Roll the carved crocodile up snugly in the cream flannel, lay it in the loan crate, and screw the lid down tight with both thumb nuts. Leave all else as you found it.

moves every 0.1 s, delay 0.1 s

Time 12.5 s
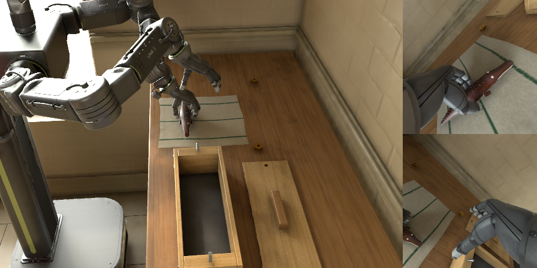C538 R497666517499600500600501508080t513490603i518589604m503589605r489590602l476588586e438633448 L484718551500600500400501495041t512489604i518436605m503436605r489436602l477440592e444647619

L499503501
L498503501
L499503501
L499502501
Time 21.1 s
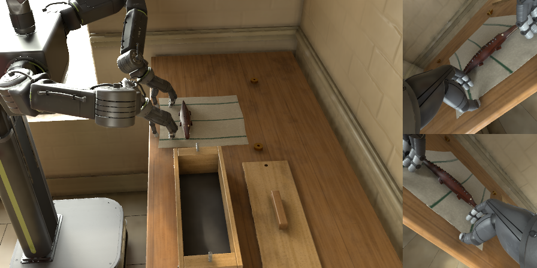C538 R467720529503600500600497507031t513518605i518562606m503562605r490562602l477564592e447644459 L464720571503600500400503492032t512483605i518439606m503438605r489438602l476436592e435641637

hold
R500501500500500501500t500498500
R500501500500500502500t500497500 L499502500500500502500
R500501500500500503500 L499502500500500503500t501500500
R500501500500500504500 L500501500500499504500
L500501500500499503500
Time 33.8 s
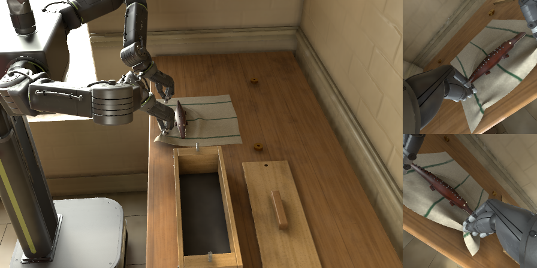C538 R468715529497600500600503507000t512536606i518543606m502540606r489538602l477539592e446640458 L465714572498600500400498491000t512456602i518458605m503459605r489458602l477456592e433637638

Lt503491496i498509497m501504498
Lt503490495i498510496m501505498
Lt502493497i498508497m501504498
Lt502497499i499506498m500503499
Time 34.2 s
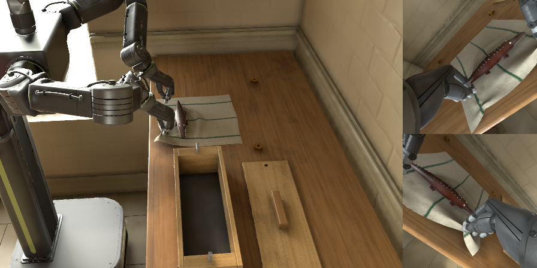C538 R468715529497600500600503507000t512536606i518543606m502540606r489538602l477539592e446640458 L465714572498600500400498491000t511456602i518458605m503459605r489458602l477456592e433637638

Lt502499500i499505498m500502499
Lt502501500i500504498m500501499
Lt502504501i500502499
Lt502503501m501500500
L498500499t501505502i499500500m500498500r500498500l500498500
L497501497500501499500t501513503i500492502m500493501r500493500l500494500
L495503495t501521503i501484501m499483501r500483501l499484500
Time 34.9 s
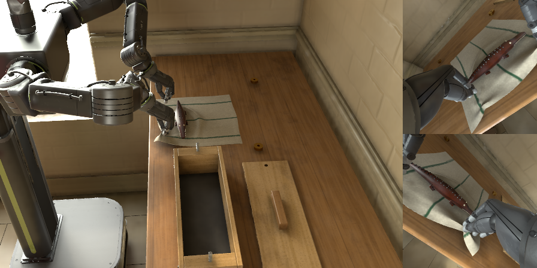C538 R468715529497600500600503507000t512536606i518543606m502540606r489538602l477539592e446640458 L465714572498600500400498491000t511457602i518459605m503459605r489457602l477455592e433637638

L494505495t501525503i500482500m500481501r500487500l499484500
L494506495500500499500t501523503i500485500m500485501r501492499l500488500
L495507496i499492499m501493500r500494499l501494500
L496508497r500495500
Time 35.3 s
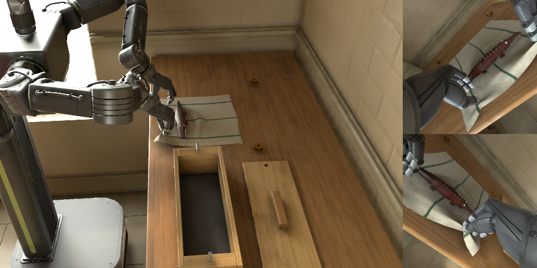C538 R468715529497600500600503507000t512536606i518543606m502540606r489538602l477539592e446640458 L464716570499600500400499492027t512480605i518441606m503440606r490443602l476439592e435639636

L498509499
L499507500
hold
hold
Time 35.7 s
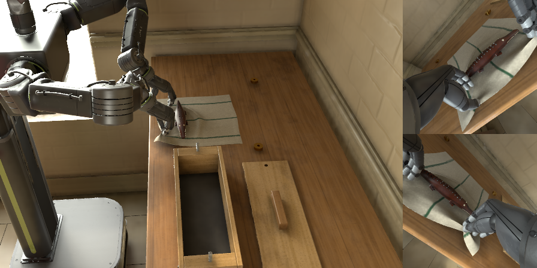C538 R468715529497600500600503507000t512536606i518543606m502540606r489538602l477539592e446640458 L463719569499600500400499492031t512482605i518439605m503438606r489439602l477437592e435640636

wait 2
L499500500
L499501500
L499502500
L499503500
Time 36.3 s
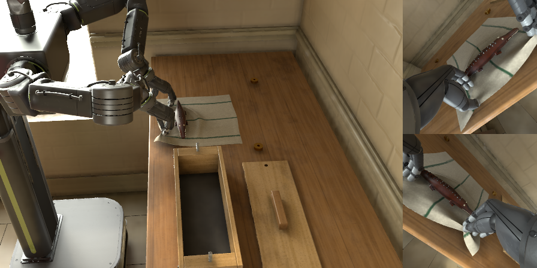C538 R468715529497600500600503507000t512536606i518543606m502540606r489538602l477539592e446640458 L463719570499600500400499492031t512482605i518439605m503438606r489439602l477437592e436641636

hold
L499503500
hold
Li500499500
hold
Lt501500499
hold
Lm500501500
L499502500501500500500
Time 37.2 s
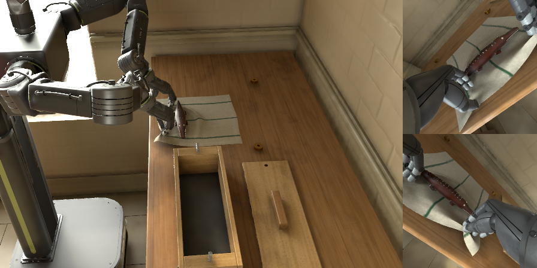C538 R468715529497600500600503507000t512536606i518543606m502540606r489538602l477539592e446640458 L464720569500600500400500492031t513482604i518440605m503439605r489439602l477437592e436641636

L498502500501500499500
L498502500500500498500
Lt500500501
L499502500500500499500i500498501
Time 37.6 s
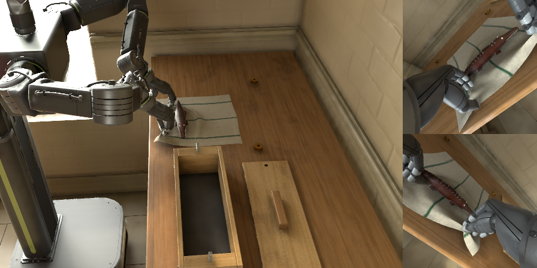C538 R468715529497600500600503507000t512536606i518543606m502540606r489538602l477539592e446640458 L463720569501600500400501492030t513482604i518439605m503439605r489439602l477437592e436642635

Lm500499500
hold
Li500500499
hold
Lt501501500
hold
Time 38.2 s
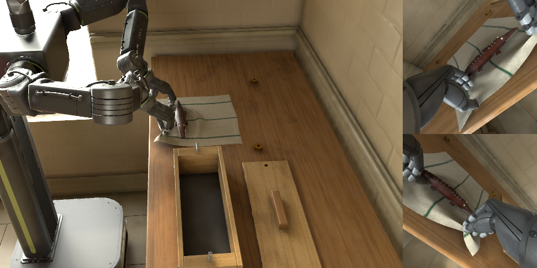C538 R468715529497600500600503507000t512536606i518543606m502540606r489538602l477539592e446640458 L463720569501600501400501492031t512482604i518438605m503438605r489439602l477437592e436641635

Li500501500
Lt500496500i500504500m500505500r500505500l500503500
L500502501
L501502501i500504500m500505500r500505500l500504500
L503502501t500496500i500504500m500505500r500505500l500505500
L503502501t500496500m500505500r500505500
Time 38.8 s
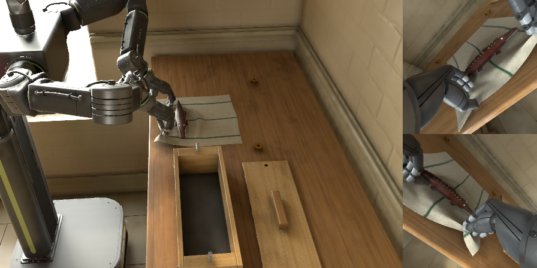C538 R468715529497600500600503507000t512536606i518543606m502540606r489538602l477539592e446640458 L464720569501600501400501492025t512481604i518443605m503444605r489444602l477441592e436641635

L503502501t500495500i500504500m500505500r500505500l500505500
L503502501i500504500m500505500r500505500l500506500
L503501501t501495500m500505500r500505500l500506500
Lt501494500i500504500m500505500r500505500l500506500
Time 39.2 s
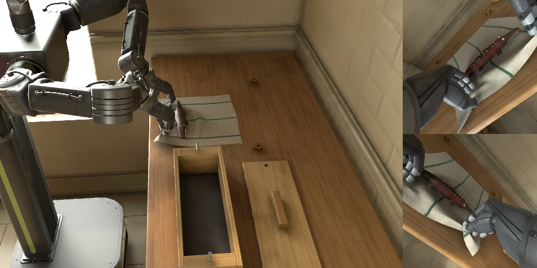C538 R468715529497600500600503507000t512536606i518543606m502540606r489538602l477539592e446640458 L465720569501600501400501492017t512478605i518447605m503450605r489450602l477448592e436641635

L502502500t501494500i500504500m500505500r500506500l500506500
Lt501494500i500504500m500505500r500506500l500506500
L500502500t500494500i500504500m500505500r500506500l500506499
Lt500494500i500504500m500505500r500506500l501506499
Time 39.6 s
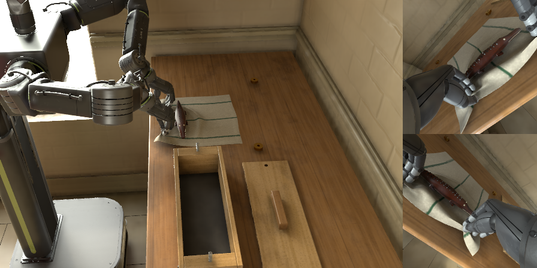C538 R468715529497600500600503507000t512536606i518543606m502540606r489538602l477539592e446640458 L465719569501600501400501492005t512472605i518452605m503457606r489458603l476456592e436641635

Lt501493500i500504501m500506500
Lt501493499i500505500
Lt501497499i500506499
Lt501493498i500503499
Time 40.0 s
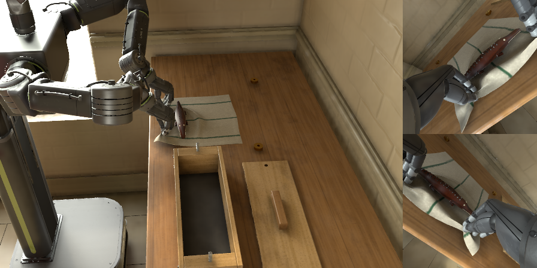C538 R468715529497600500600503507000t512536606i518543606m502540606r489538602l477539592e446640458 L466719569502600501400502492000t512470606i518456606m503460607r489462603l477460591e436641635

Lt501488497i499505498m501504498
L498502501t501484495i499506498m501505497
R501498501 L498500501t501484495
R502496501 L499498501t501484495i500506498
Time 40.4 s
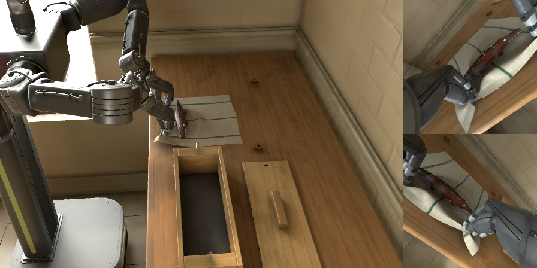C538 R468715529497600500600503507000t512536606i518543606m502540606r489538602l477539592e446640458 L465719569502600501400502492000t513470605i517458605m504460606r489462603l477460591e436641635

R503494501 L499495501
R502494500 L500492500
R502494500 L500490500499500501500
R503494499499500501500 L501489500
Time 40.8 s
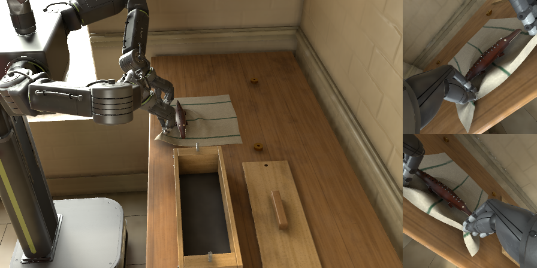C538 R469713529497600500600503507000t512536606i518543606m502540606r489538602l477539592e446639457 L466718570501600500400501492000t513469605i518458606m504460606r489462603l477460591e435640636

R504494499 L502490501
R505494500 L502491501500500501500
R506495500500500502500 L503492501500500502500
R507494501 L503492501
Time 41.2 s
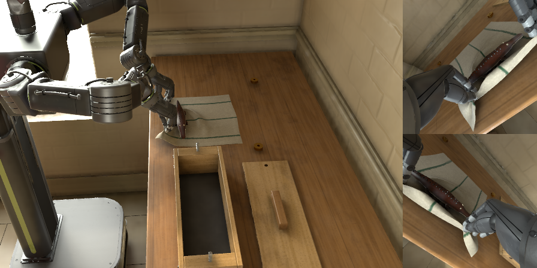C538 R471712529496600499600504507000t512536606i518543606m502540606r489538602l477539592e445638457 L466715570500600500400500492000t513469605i518458606m504460606r489462603l477460591e434639637

R507494500500500502500 L505492501499500503500
R507494501500500502500 L506492501499500503500
R508495500500500503500 L507493501499500504500
R509496500500500503500 L508494501500500504500
